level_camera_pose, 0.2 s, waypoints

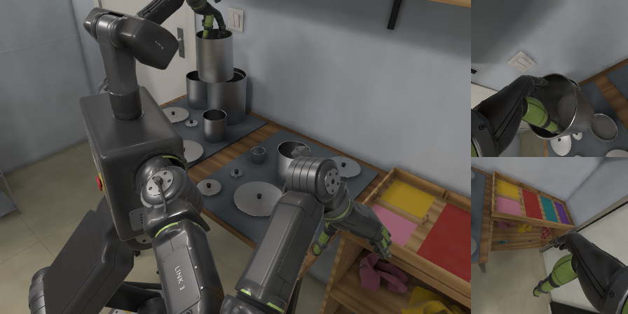R 226 540 457, 0 100 0, 98 0 18, 96, tips 15 -12 123, 21 106 124, 4 106 125, -13 107 122, -28 104 102. L -73 427 1325, 0 100 0, -58 0 -82, 96, tips 16 4 125, 23 -111 122, 4 -104 127, -10 -40 66, -22 -39 60. Base. Camera 1611, 1 59 81, 100 -2 0
R556635364500600500598500518096t500500500i500500500m500500500r500500500l500500500 L482607581500600500442500418096t500500500i500500500m500500500r500500500l500500500 B500500500

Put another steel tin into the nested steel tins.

L487607589500600500443500418096t502525490i501493497m498485495
